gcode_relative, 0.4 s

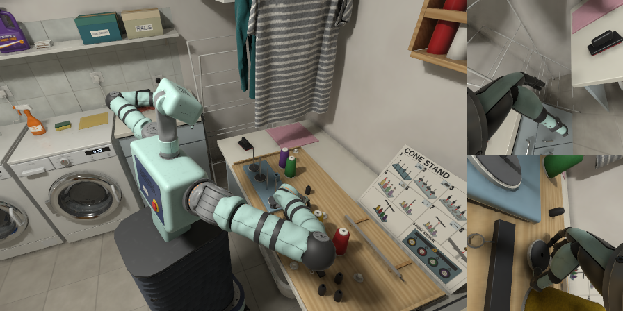R 440 -310 26, 15 -39 -91, 93 37 0, 32, tips 12 8 92, 13 69 92, 5 36 59. L 382 441 159, 0 0 -100, -94 -34 0, 81, tips 13 10 103, 18 -89 104, 3 -90 105. Base. Camera -172 -702 861, 45 66 -60, 80 -60 -6

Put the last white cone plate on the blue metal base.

T1 G91 G1 X2.4 Y9.9 Z42.3 A0.0 B0.0 C0.0 S16.9
T1 M100 (thumb) 0.9 2.5 0.3
T1 M100 (index) 0.3 -3.0 -0.8
T1 M100 (middle) 0.0 0.1 -2.2
